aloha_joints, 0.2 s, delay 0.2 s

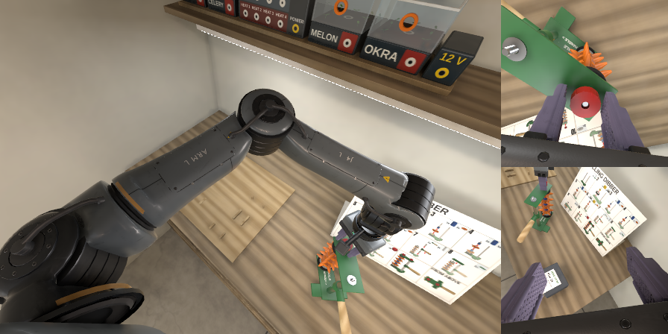R joints 145 65 -131 81 -64 54 -150, 542 -398 553, 30 66 -69, 94 -10 32, 94. L joints 97 14 -110 80 -73 10 147, 536 76 228, 0 0 -100, 16 99 0, 42. Torso joints 675. Base. Camera 200 63 841, 32 52 -79, 85 -53 0
[1.697, 0.247, -1.922, 1.401, -1.278, 0.173, 2.570, 0.45, 2.522, 1.126, -2.295, 1.413, -1.119, 0.949, -2.623, 1.00, 0.675, 0.000, 0.000, 0.000]

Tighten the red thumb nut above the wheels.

[1.697, 0.247, -1.922, 1.402, -1.277, 0.173, 2.568, 0.20, 2.522, 1.126, -2.295, 1.413, -1.119, 0.949, -2.623, 1.00, 0.675, 0.000, 0.000, 0.000]
